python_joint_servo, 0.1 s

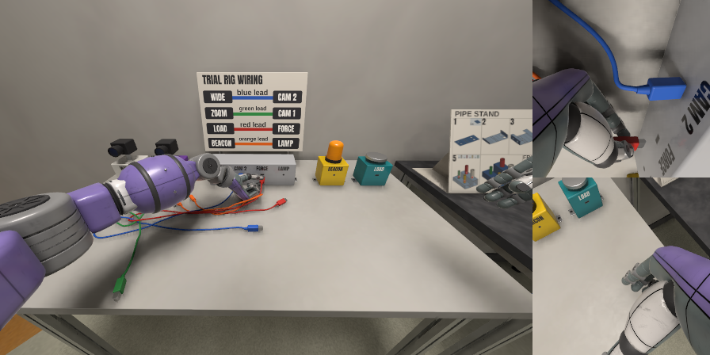R joints 124 89 -54 113 -77 98 -90, 419 -344 242, 5 66 -75, 61 -62 -50, 96, tips 15 -12 123, 21 106 124, 4 106 125, -13 107 122. L joints 112 28 -85 65 106 -40 155, 734 26 50, 62 -78 -6, 12 2 99, 0, tips 14 -37 124, 17 -55 126, 7 -44 65, -10 -42 58. Torso joints 328. Base. Camera 203 1 391, 85 1 -52, 1 -100 0
right.servo_j([2.163, 1.548, -0.948, 1.967, -1.352, 1.709, -1.576])
right.gripper.move(0.096)
right.move_thumb(0.015, -0.012, 0.123)
right.move_index(0.021, 0.106, 0.124)
right.move_middle(0.004, 0.106, 0.125)
right.move_ring(-0.013, 0.107, 0.122)
left.servo_j([1.949, 0.497, -1.491, 1.126, 1.850, -0.694, 2.705])
left.gripper.move(0.000)
left.move_thumb(0.014, -0.037, 0.124)
left.move_index(0.017, -0.055, 0.126)
left.move_middle(0.007, -0.044, 0.065)
left.move_ring(-0.010, -0.042, 0.058)
torso.move(0.328)
base.move(0.000, 0.000, 0.000)

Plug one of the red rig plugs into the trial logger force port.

right.servo_j([2.163, 1.549, -0.948, 1.967, -1.351, 1.709, -1.577])
left.servo_j([1.977, 0.497, -1.507, 1.135, 1.835, -0.732, 2.708])
left.move_thumb(0.016, -0.046, 0.121)
left.move_index(0.018, -0.045, 0.122)
left.move_middle(0.007, -0.044, 0.064)
left.move_ring(-0.010, -0.042, 0.057)
